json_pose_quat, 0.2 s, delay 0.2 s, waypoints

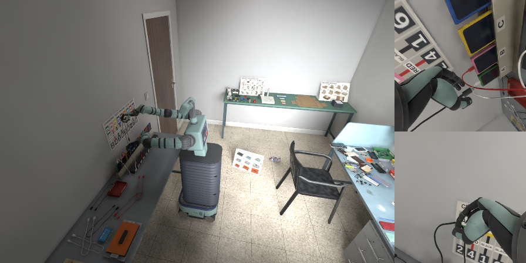R 615 230 1296, 24 71 -66, 94 0 34, 0, tips 15 32 91, 16 43 92, 6 37 54. L 610 243 1001, 0 95 -31, -100 0 0, 28, tips 13 -19 104, 18 -60 105, 4 -60 105. Base. Camera -317 1488 2147, 18 -81 -55, -98 -21 -1
{"right": {"position": [0.615, 0.230, 1.296], "rotation": [0.154, -0.597, -0.690, -0.379], "gripper": 0.000, "thumb": [0.015, 0.032, 0.091], "index": [0.016, 0.043, 0.092], "middle": [0.006, 0.037, 0.054]}, "left": {"position": [0.610, 0.243, 1.001], "rotation": [0.415, -0.572, 0.574, 0.414], "gripper": 0.028, "thumb": [0.013, -0.019, 0.104], "index": [0.018, -0.060, 0.105], "middle": [0.004, -0.060, 0.105]}, "base": [0.000, 0.000, 0.000]}

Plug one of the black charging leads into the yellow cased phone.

{"right": {"position": [0.615, 0.231, 1.296], "rotation": [0.157, -0.600, -0.689, -0.375], "gripper": 0.001, "thumb": [0.015, 0.037, 0.088], "index": [0.017, 0.039, 0.090], "middle": [0.006, 0.037, 0.055]}, "left": {"position": [0.610, 0.223, 1.017], "rotation": [0.416, -0.570, 0.575, 0.414], "thumb": [0.013, -0.020, 0.104]}}
